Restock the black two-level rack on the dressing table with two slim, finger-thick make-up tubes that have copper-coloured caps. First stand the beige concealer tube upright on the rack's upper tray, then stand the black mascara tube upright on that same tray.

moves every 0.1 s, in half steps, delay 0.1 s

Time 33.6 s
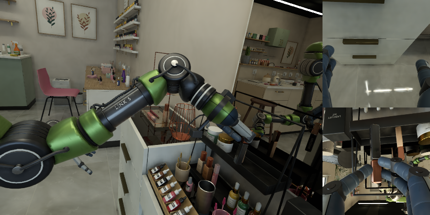C517 R560545352577560522470504595009t500486644i512511645m488513646e440550326 L425638438572565523529502404126t500575645i512426647m488426647e314590387

R596516531502508488500
R584534525502508490500i500495499
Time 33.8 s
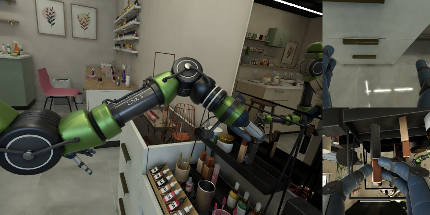C517 R569546355579557521472504596009t500486644i512511645m488513646e444542328 L425638438572565523529502404126t500575645i512426647m488426647e314590387

R564550520500506492500
R536556510
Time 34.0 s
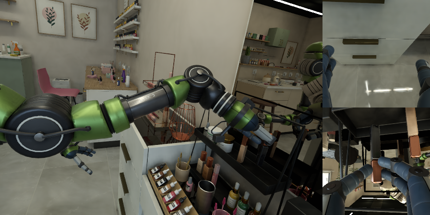C517 R576550357581556519474505597009t500486644i512511646m488513646e447535329 L425638438572565523529502404126t500575645i512426647m488426647e314590386

R514548504
R502532500
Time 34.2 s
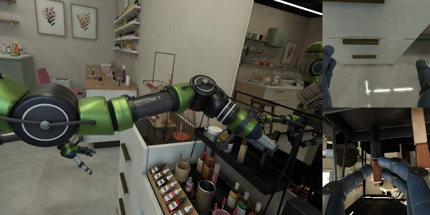C517 R578555358582555518475505597009t500486644i512511646m488513646e448532330 L425638438572565523529502404126t500575645i512426647m488426647e314590386

R498520500
hold
